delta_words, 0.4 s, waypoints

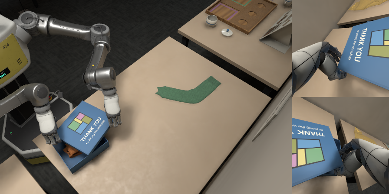R -401 1035 502, 1 100 0, 28 0 -96, 45, tips 13 19 134, 24 81 136, 6 79 135, -11 74 131. L -151 1036 588, 0 100 1, -28 -1 96, 45, tips 13 -19 134, 25 -81 135, 6 -79 135, -11 -74 132. Base. Camera 1144, 1 82 57, 100 -1 0

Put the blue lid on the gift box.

R left 33 near 7 cw 15 close 3t500502499i500498500m500500500 L left 20 near 74 cw 14 close 15t499495499i500504500m500500500r500500500
